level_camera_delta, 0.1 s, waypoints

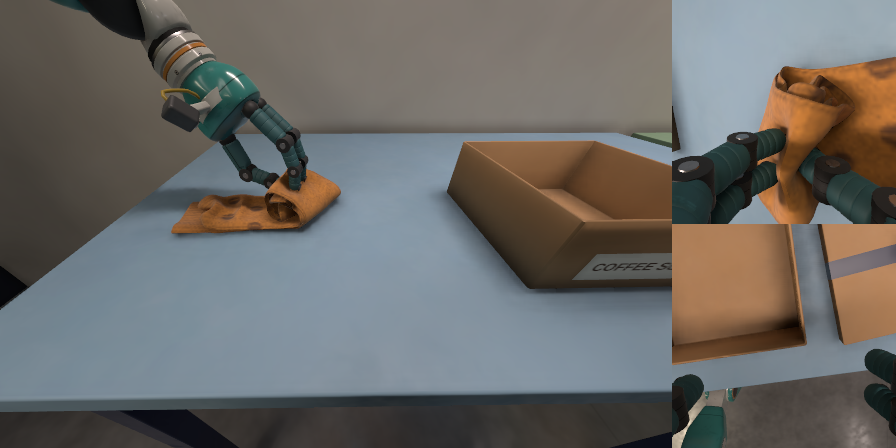R 368 -4 156, -1 100 0, 100 0 -9, 100, tips 0 -59 146, 12 57 147, -12 58 147. L -65 138 286, 60 79 -9, -78 61 13, 7, tips 0 15 147, 12 -7 148, -12 -10 148. Base. Head 9 37. Camera 188, 0 61 80, 100 0 0

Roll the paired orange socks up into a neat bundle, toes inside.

R500500500500501499501t500500500i500500500m500500500 L490507504498490491493t500490495i500504496m500506496 B500500500 E498497
